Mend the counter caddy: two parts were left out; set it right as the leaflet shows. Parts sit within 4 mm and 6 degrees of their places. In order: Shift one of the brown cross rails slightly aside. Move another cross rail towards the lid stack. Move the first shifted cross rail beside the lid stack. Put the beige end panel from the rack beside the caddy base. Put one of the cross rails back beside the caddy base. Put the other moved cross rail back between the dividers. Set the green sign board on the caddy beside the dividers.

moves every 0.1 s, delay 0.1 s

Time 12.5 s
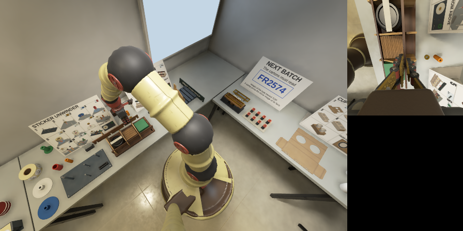C559 R417703355500600500437500578004e474557314

R502512500
R502507499
R501502499
hold
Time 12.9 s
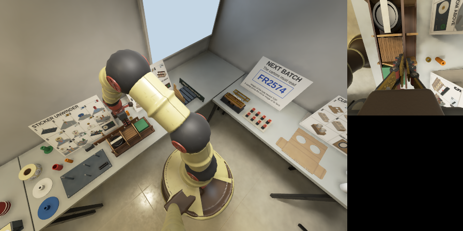C559 R417708355500600499437500578004e473559314

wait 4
R502498499
hold
hold
R502498499500500500516
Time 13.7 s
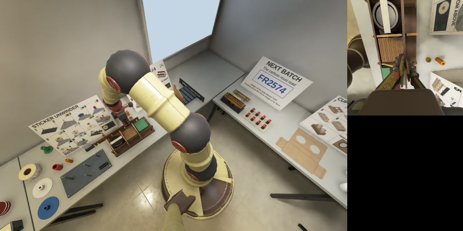C559 R417708355500600500437500578004e473559314

hold
hold
hold
hold
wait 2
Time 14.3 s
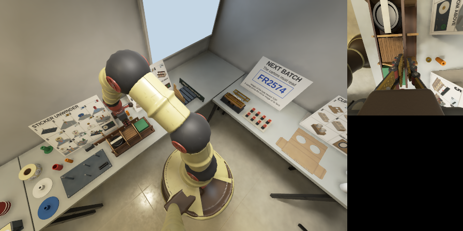C559 R417708355500600500437500578016e473558314

hold
R501497500
R501490500
R502480500
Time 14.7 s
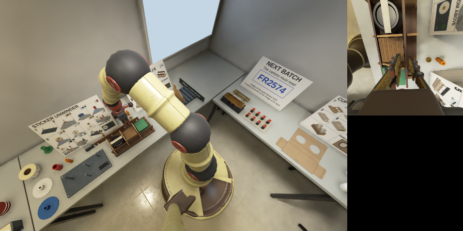C559 R417707355500600500437500578022e473558314

R506469503501502500500
R512464508501505500500
R522472518500509500500
R532485528499514500500
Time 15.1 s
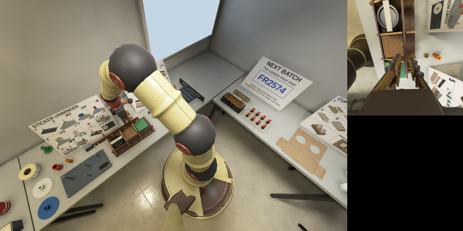C559 R420695358499600501442499581022e481551312

R538495535499517500500
R541498538500518499500
R543498537500519499500
R543498537501520500500
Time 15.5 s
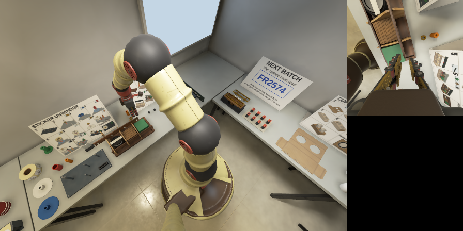C559 R436693372500600500464500593022e489550318

R544498537501519500500
R544498538500519499500
R543499539500519499500
R543500538501519499500
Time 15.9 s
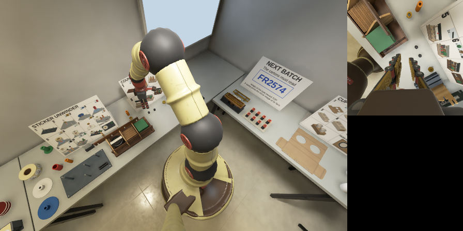C559 R451693387499600500489500599022e494551324

R543499538501520499500
R543498538501520499500
R543498537500519499500
R543499537500519500500
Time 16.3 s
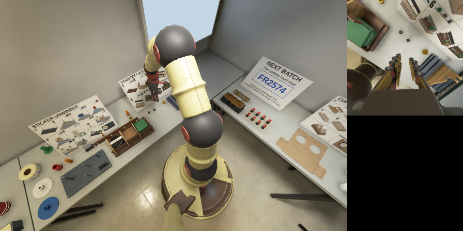C559 R471693405499600499522501598022e504554334

R543499537501519500500
R542499537501519499500
R542498537501519499500
R542498537501519499500
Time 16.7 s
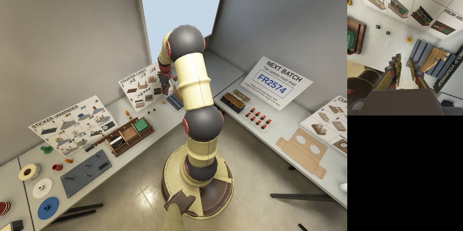C559 R489693421499600499548501588022e511559343

R541498536501519499500
R539499534500518499500
R532505527500515500500
R522510519501511500500
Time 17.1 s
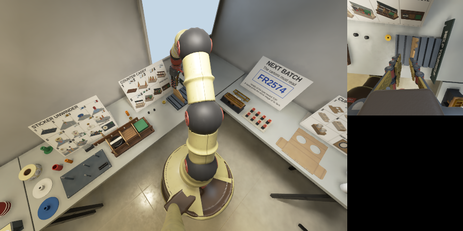C559 R506693437499600499570501571022e518565352

R511515508
R503515502
R499510498501500499500
hold
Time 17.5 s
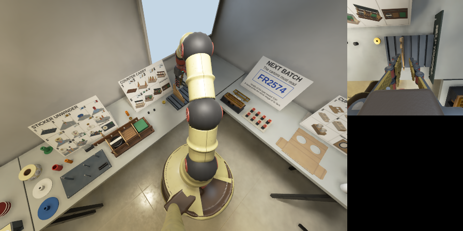C559 R511700441499600499575501566022e519570356

hold
hold
hold
hold
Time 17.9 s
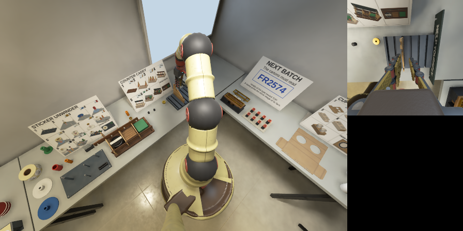C559 R511701441500600500575500566022e519570356

R499498498
R498498498
hold
hold
hold
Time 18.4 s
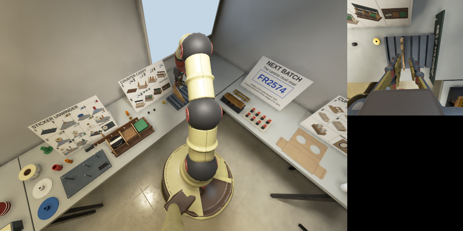C559 R510701441500600500575500566022e519570356

R500491497
R498483495500499500500
R493480489500495500500
R487485480500490500500
